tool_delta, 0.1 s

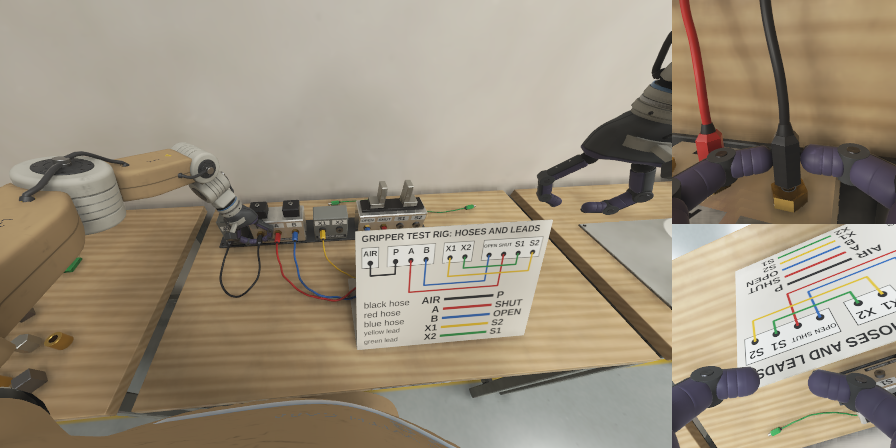R 381 253 270, 0 100 0, -94 0 33, 29, tips 0 -23 130, 0 23 131. L -233 556 441, 31 95 1, -95 31 -7, 16, tips 0 18 129, 0 -14 130. Base. Camera 1455, 0 73 68, 100 0 0

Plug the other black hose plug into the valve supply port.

R500500500500500500501t500500500i500500500 L500501500500500500502t500499501i500497500 B500500500
